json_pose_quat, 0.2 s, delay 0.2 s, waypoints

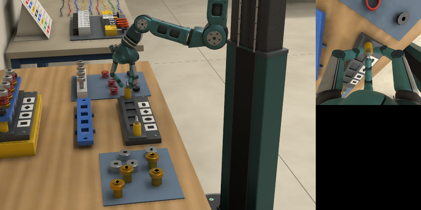R 339 -209 926, -1 0 -100, -91 41 1, 27, tips 0 -21 151, 20 11 151, -19 11 151. Base. Camera 1219 1391 1627, -49 -77 -40, -84 54 -1
{"arm": {"position": [0.339, -0.209, 0.926], "rotation": [0.007, 0.545, -0.839, -0.002], "gripper": 0.027, "thumb": [0.000, -0.021, 0.151], "index": [0.020, 0.011, 0.151], "middle": [-0.019, 0.011, 0.151]}, "base": [0.000, 0.000, 0.000]}

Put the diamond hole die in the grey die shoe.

{"arm": {"position": [0.339, -0.209, 0.971], "rotation": [0.004, 0.545, -0.839, -0.003], "gripper": 0.034, "thumb": [0.000, -0.024, 0.152], "index": [0.022, 0.013, 0.152], "middle": [-0.022, 0.013, 0.152]}}
